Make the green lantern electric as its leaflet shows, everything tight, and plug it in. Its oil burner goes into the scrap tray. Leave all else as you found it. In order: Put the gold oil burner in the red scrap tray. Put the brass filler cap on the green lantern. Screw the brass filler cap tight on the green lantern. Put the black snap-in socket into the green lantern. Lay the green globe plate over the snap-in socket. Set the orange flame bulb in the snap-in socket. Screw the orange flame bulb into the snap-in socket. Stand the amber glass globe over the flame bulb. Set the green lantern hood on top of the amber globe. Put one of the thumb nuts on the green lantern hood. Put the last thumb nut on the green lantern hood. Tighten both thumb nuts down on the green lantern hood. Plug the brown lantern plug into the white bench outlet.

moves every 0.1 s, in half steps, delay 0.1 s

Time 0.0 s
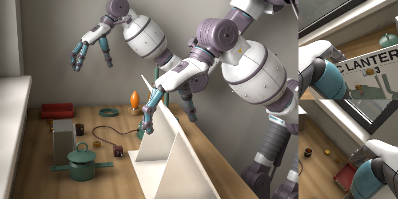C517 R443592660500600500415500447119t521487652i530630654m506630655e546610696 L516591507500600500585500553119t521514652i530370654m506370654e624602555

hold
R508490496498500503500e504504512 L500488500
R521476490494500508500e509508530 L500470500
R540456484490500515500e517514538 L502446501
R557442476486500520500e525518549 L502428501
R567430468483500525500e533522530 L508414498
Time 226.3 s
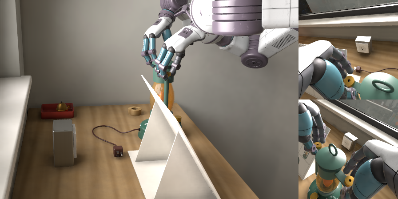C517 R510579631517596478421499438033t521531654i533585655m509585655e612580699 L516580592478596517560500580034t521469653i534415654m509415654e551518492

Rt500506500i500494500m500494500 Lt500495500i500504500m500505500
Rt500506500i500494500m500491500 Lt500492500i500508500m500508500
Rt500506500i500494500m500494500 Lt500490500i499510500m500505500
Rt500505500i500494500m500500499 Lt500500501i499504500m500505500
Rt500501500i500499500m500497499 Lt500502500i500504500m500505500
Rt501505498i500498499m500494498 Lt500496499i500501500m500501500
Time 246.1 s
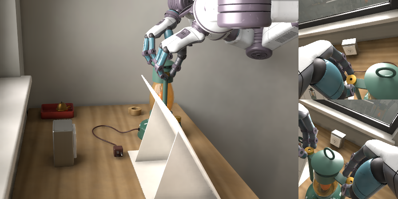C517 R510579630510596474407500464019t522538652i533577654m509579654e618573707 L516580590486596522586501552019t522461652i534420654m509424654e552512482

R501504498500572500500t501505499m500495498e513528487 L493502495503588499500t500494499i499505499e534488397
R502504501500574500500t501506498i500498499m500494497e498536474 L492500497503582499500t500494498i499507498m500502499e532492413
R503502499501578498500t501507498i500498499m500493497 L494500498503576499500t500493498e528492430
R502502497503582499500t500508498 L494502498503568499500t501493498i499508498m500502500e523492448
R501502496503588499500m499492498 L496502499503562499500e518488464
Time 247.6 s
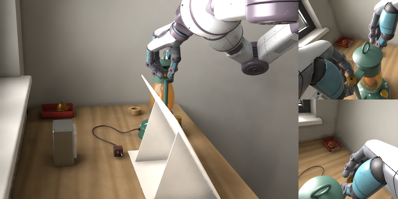C517 R509579629481596479425500566015t522541652i533573653m509581655e610587693 L514580590512596525590500455015t520459652i534419655m509428653e562506454

R502502501501424498500t500499500i500502500 L506500502500452500500t500501500e489510519
R501500506498412499500t500498500i500502500m500501500 L507498505499438502500t500502500i500499500m500498500e485510533
R501500506497416501500t499495500i500504500m500504499 L507498507499432502500t500504500i500497499m500496500e479510549
R498498506496422502500t499493500i500507501m500505499 L508498506497426501500t501507500i500495499m500491501e473510564
R498500503497424501500t499494501i500507502m500503500e512470525 L507502505498420499500t501507501i500497500m500491502e468510582
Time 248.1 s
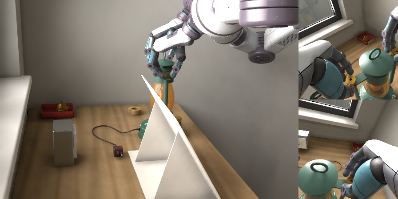C517 R510580630498596474400500510023t523538652i533577653m509584654e620577705 L515579590500596528600500500022t520462652i534416654m509424653e559508460

R495500504497426501500t499495501i501506501m500500501 L505500506497414501500i499500500e466512600
R495498504497426501500 L506498509497410501500e468516614
R498500503496426499500i500502500m500499500 L508502510497404501500m500499500e471528625
R498498503496434499500 L507500512497412501500e478530618
R499500502497460501500 L504500508494446501500
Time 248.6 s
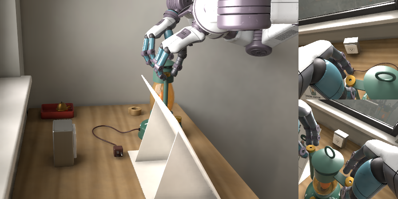C517 R510579630514596477415500448033t522532653i534584654m509585655e617570709 L516580591481596522572499569033t521468653i533415654m509416654e552513483

L501498503494478501500
L501498496497496501500
hold
Rt500501500m500499500 Lt501498500
Rt500504500i500497500m500495500 Lt501495500i500503500m500504500
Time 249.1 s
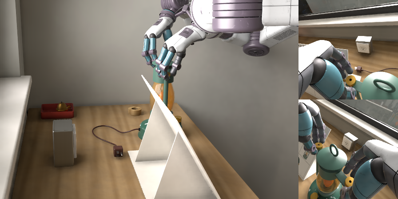C517 R511579630516596478421499439033t521531653i533584654m509585655e614570708 L517579591478596517560500580033t521468653i533415654m509416654e550516492

Rt500507500i500493500m500492500 Lt500492500i500507500m500507500
Rt500510500i500490500 L499500502t500495500i500510500m500510500
Rt500504500i500496500m500494500 Lt500495500i500506500m500505500
Rt500498500i500496500m500499500 Lt500499500i500501500
Rt500504499i500499500m500497499 Lt501494498i500502499m500500499
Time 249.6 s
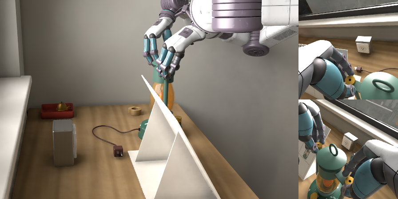C517 R510579631516596478421499439020t521537654i533576654m509578656e614570708 L516579592478596516560500580019t521462654i534421655m509425654e550516492

Rt501510497i500497499m500495497 Lt501490497i499505498m500502498
Lt501487496i499507498m500504498
R501500498501520498500t500506499i500500499m499497499 L498500496500528500500t501491497i499505498m500502499
R499500497501548498500i500501500 L496500492500566500500t501493498i499506498m500501500e512472419
R501498496500568500500e540506513 L493500488500590500500t501492498i499507498m500501500e522466389
R503500495502572501500t500508498m500496498e535516505 L492500490503594499500t502490498m500502500e529474382
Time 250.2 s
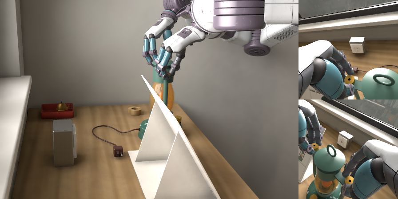C517 R510580631514596476413500451018t522538653i533574653m509578655e617569709 L516580592482596520575501566016t521460652i534420654m509426653e551513486

R502502497502572501500t501509498i500499500m500495498 L491500492503590499500t501489497i499508498e532482389
R499502497500574500500t502510497i500498499m500493497 L490500493503584499500e533488402
R499502497500576500500t502510497i499497499 L489500495503578499500t501489497e531492419
R499500497502578501500t502511497m500492497 L489500495503572499500e527492436
R499502494503584499500 L491502496503566499500e521490451
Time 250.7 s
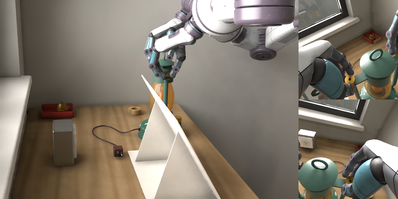C517 R510580630497596472401500513016t521539653i533573653m509578655e621575707 L515580591501597526600500496015t521460653i534421654m509428652e558508462

R499502494503590499500 L492502497503560499500e515486467
R499500494501568498500 L491502499503542499500
R499502497501532498500 L494502498503520499500
R500502500502508497500
hold
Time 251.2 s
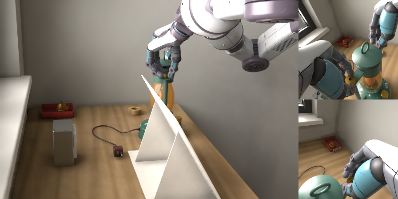C517 R509579629481596478425500566014t522541653i532571653m510579655e611584696 L514580590512596524590500456015t522460653i534420655m509428652e561505456

Lt501490497m500499500
Lt501493498i499507498m500498501
Rt500509498i500499500 Lm500499501
Rt500504499m499496499 Lt500497499i499503499
Rt500499500i500501500m500501500 Lt500499500i499500500m500501500
R502502501500474500500 L503502499500486500500t500501500i500499500m500500499
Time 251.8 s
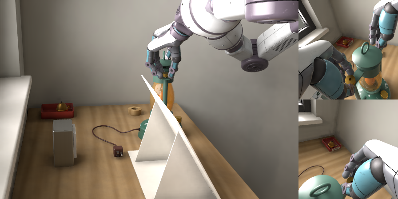C517 R509579630481596479425500566014t522540653i532571653m509579655e610584695 L514580590512596524590500456017t521460653i534420655m509427653e561505455

R502502501500438500500t500499500i500502500m500501500 L506502499500464500500i500499500m500499500
R502502504500418500500i500502500m500501500 L509500501500444500500t500501500i500499500m500498500e491514520
R502500504498414499500t499497500i500503500m500502500e554452556 L511498502500436500500t500502500i500498500m500497500e485510536
R501498503497418501500t498493500i500507501m500506500 L511498502499430502500t500506500i500495500m500493500e478508553
R499498502497422501500t498492500i501509501 L511502502497424501500t500507500i500494500m500491501e472512570
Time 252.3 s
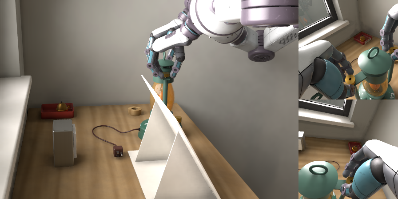C517 R510580629496597474401500516020t523538653i532574653m510582655e619575706 L515579590502596528600500493022t521463653i534417655m509425653e560508459

R498498503497426501500t499495500i501508501m500503499 L509502504497416501500m500491501e465512590
R498498503497428501500i501505501 L508498506497412501500i500499500m500495501e467512606
R498500503496426499500m500499500 L509500508497406501500i500502500e468522618
R496496502494426501500 L507498512497404501500i500503500e474530627
R497500501497446501500i500501500 L508502510497428501500e481528599
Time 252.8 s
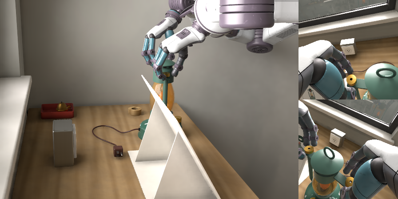C517 R511579630513596477412501453033t522531653i534584654m510585654e618567711 L516579591482596523577499563035t521469653i534413655m509415654e553512479

L503500507496464499500
R501498498498494499500
hold
hold
R500502500500500500500
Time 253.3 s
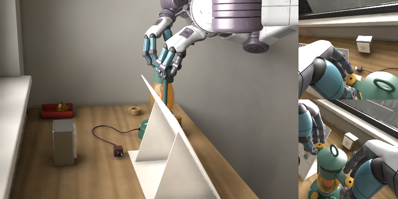C517 R511579630517596478421500438033t522531653i533585654m510585655e614567710 L517580591478596517560500580034t521469653i534415655m509415654e550516492

hold
R499502502 L498502503
R499502502
hold
L500500500
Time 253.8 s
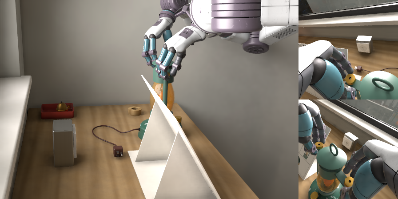C517 R511580630517596478421500438033t522531653i533585654m510585655e614567710 L517580592478596516560500580034t521469653i534415655m509415654e550516493

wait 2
Rt500502500i500497500m500496500 Lt500498501i500504500m500502501
Rt500506500i500494500m500493500 Lt500494501i500508500m501506501
Rt500509500i500491500m500490500 L500500500t500491500i500510500m500509500
Rt499509500i500496500m499495500 Lt500494499i499500499m500506499
Rt500497500i500495500 Lt500494500i499499499m500506500
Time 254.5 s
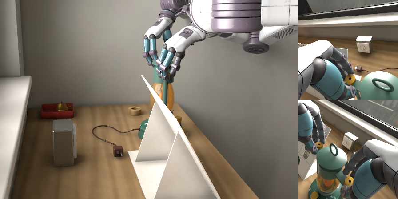C517 R511580630517596478421500438022t522536653i534579655m510578655e614567710 L516580592478596516560500580024t521464654i535419656m509420655e550516493

Rt500501499i500499500m500497499 Lt500499500i499506499m500501500
Rt500507498i500497499m500495498 Lt500495498i499510499m500502499
Rt501512497i499497498m500493497 Lt501493497i499511498m500502498
R500500500500516500500t500507498i500499499m499495498 L500500500500522500500t501491497m500503498
R502498501500544500500e531500511 L498500496500558500500t502491497i499510497e512474429
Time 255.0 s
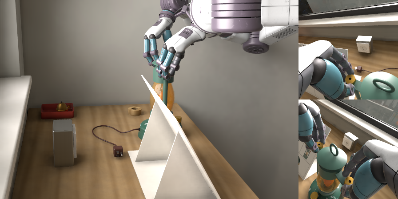C517 R510580630517596478421500438018t522537653i533574653m509577655e614567710 L516580591478596516560500580017t521459653i534420656m509425653e550516493

R501498498500564500500t500507499e540502513 L496500492502586501500t502490497m500503499e522466394
R502498497502572501500t500508498i500499500m500495498e536506508 L492500490502594501500t502494499i498508498m500501500e529470382
R499500497502572501500t500509498m500494498e523514501 L492500494503592499500t502493499i498509498e532482389
R499500497502572501500t501511498i499498500m500493498e507524490 L489500498503586499500t502491498e531488400
R499502497500576500500t502512497m500492497 L491500499503580499500t501490497i498511497e529492418
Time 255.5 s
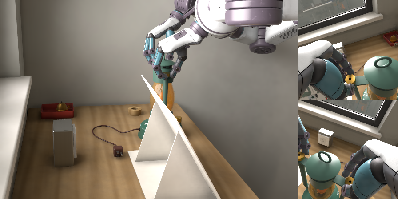C517 R510580630504596473401500484017t521537653i533573653m509577655e622568711 L516580590492596525596501527015t522459653i534420655m508428652e555509471

R501500496500578500500i500498500 L492500502503574499500e527492436
R499502494502584501500m500490497 L492500502503568499500t500490497m501496502e522488454
R499502494503588499500 L492502502503562499500e515486467
R499500494503574499500 L494502501503546499500t502494499i499509498m500495503
R498502496501540498500 L496502499
